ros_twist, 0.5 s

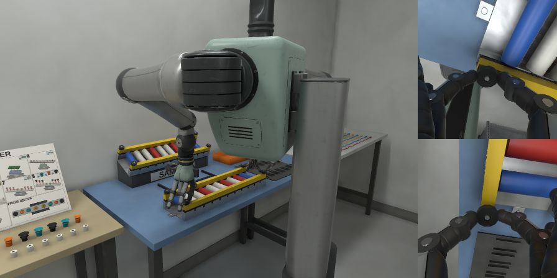R 200 -630 86, 0 0 -100, 99 -13 0, 20, tips 0 -20 144, 23 79 145, 0 18 146, -23 82 144. L 370 -159 88, 0 0 -100, -6 -100 0, 21, tips 0 20 144, 23 -86 142, 0 -19 147, -23 -78 145. Base. Camera -172 729 579, 44 -87 -23, -89 -45 0

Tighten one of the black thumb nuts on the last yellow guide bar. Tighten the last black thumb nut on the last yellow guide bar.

right_twist: {linear: {x: 0.001, y: 0.000, z: -0.001}, angular: {x: -0.01, y: 0.00, z: -2.10}}
right_gripper: {position: 0.022}
right_thumb: {thumb_x: 0.000, thumb_y: -0.024, thumb_z: 0.006}
right_index: {index_x: 0.000, index_y: 0.000, index_z: 0.000}
right_middle: {middle_x: 0.000, middle_y: 0.042, middle_z: 0.016}
right_ring: {ring_x: 0.000, ring_y: -0.009, ring_z: 0.007}
left_twist: {linear: {x: 0.001, y: 0.000, z: 0.000}, angular: {x: 0.00, y: 0.00, z: -2.10}}
left_gripper: {position: 0.023}
left_thumb: {thumb_x: 0.000, thumb_y: 0.027, thumb_z: 0.009}
left_index: {index_x: 0.000, index_y: 0.004, index_z: 0.003}
left_middle: {middle_x: 0.000, middle_y: -0.045, middle_z: 0.018}
left_ring: {ring_x: 0.000, ring_y: 0.000, ring_z: 0.000}
cmd_vel: {linear: {x: 0.000, y: 0.000}, angular: {z: 0.000}}
